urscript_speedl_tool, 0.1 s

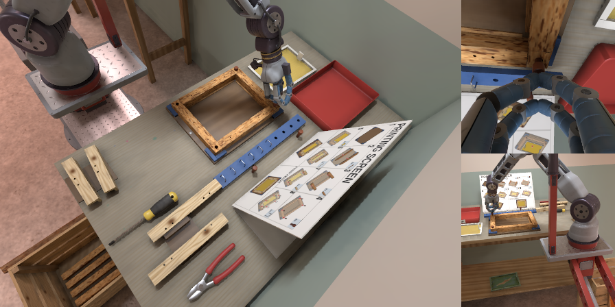R 230 597 493, 41 86 -31, 64 -3 77, 0, tips 19 -3 145, 18 5 146, -18 4 145, -18 -5 145. Base. Camera 1505, 9 90 43, 100 -10 0

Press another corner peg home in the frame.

speedl(in_tool([0.015, 0.013, 0.015, 0.00, 0.00, 0.00]), a=5)
rq_move(255)
set_thumb([0.000, 0.000, 0.000])
set_index([0.000, 0.000, 0.000])
set_middle([0.000, 0.000, 0.000])
set_ring([0.000, 0.000, 0.000])
set_base([0.000, 0.000, 0.00])
